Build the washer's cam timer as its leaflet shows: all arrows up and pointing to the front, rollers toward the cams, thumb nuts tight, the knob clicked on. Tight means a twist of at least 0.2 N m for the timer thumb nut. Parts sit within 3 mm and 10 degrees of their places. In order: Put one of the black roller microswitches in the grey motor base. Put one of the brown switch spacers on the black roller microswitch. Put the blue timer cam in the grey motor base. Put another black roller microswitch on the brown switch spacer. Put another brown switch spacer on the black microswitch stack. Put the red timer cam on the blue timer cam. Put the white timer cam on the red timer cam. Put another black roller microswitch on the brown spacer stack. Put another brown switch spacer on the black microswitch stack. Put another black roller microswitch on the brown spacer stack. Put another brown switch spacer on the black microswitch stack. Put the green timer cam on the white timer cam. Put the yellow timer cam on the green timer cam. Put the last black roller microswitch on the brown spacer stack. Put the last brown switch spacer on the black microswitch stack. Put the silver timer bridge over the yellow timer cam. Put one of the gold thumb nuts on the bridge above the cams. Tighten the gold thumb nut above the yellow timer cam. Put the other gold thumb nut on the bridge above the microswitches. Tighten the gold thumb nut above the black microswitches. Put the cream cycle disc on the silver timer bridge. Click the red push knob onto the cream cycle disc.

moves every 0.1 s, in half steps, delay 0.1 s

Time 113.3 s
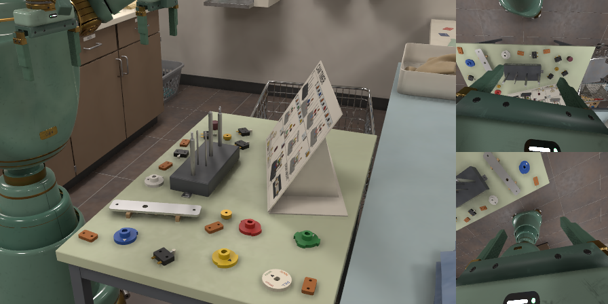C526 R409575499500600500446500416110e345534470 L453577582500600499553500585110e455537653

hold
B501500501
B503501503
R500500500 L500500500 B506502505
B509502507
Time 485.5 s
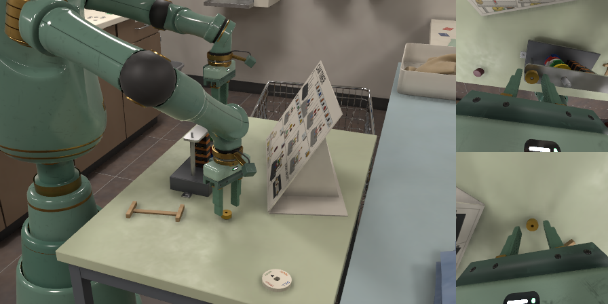C526 R499658499500600500431500427046e466562449 L494626578500600499466500406040e449571636

L499498499500440500500
L500498500500440500500
L500498500500440500500
L500498500500438500500
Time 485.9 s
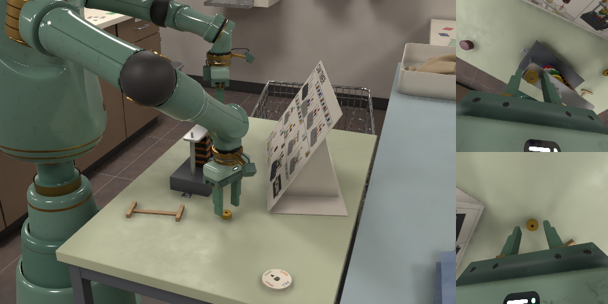C526 R499658499500600500431500427046e466562449 L494626578500600500511500401040e450568636

L499500499499438501500
L497500500499440501500
L499500501500440500500
L500498500500438500500
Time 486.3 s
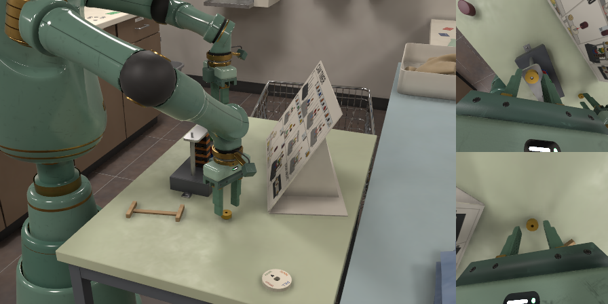C526 R499658499500600500431500427046e466562449 L494626578500600499554499416040e450566636

L500498500500438500500
L499500501500438500500
L499498501499440501500
L499498501499440501500
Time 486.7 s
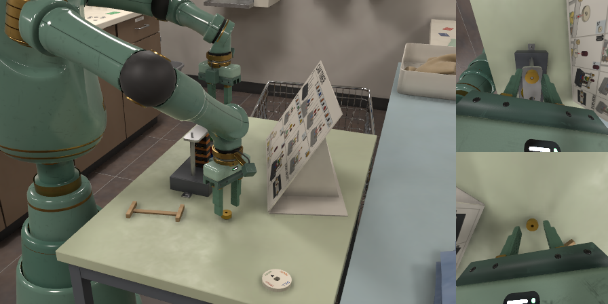C526 R499658499500600500431500427046e466562449 L494626578501600499586499449040e451564637

L499500501500438500500
L499500499500438500500
L499498499500438500500
L500498500499438501500
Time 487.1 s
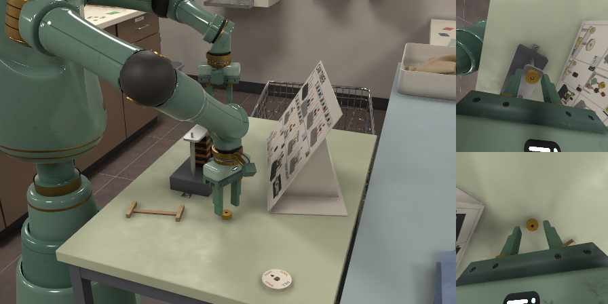C526 R499658499500600500431500427046e466562449 L494626578501600499600499494040e451561637

L500500500499440501500
L500498500500452500500
L497498500500474500500
hold
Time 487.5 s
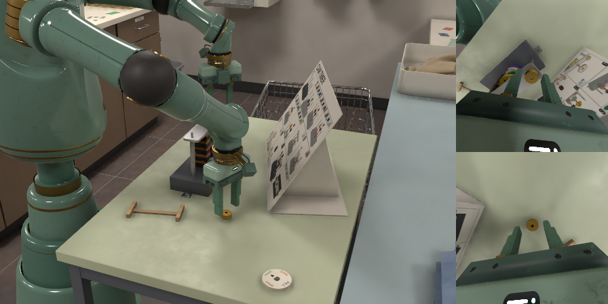C526 R499658499500600500431500427046e466562449 L494626578501600499595500532040e452559637

hold
hold
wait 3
L500498500500500500493
hold
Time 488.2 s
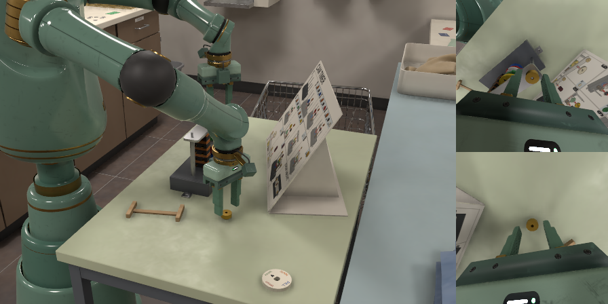C526 R499658499500600500431500427046e466562449 L494626578501600499594500533039e452559637

L500500500500500500493
hold
L499500499500500500493
hold
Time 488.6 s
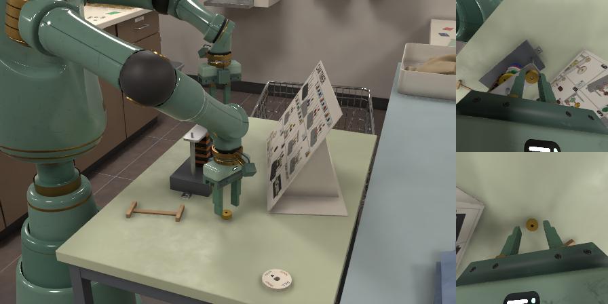C526 R499658499500600500431500427046e466562449 L494626578500600499594500533026e452559637

hold
hold
hold
hold
hold
hold
hold
L499498501
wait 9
L500498500500516500500
L500498500501548499500
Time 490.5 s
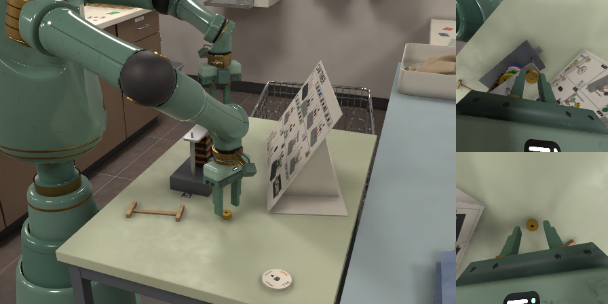C526 R499658499500600500431500427046e466562449 L494626578500600499594500534026e452559637

L500500500501572499504
L500500500501580499500
L500500500501580499500
L499500501500580497500
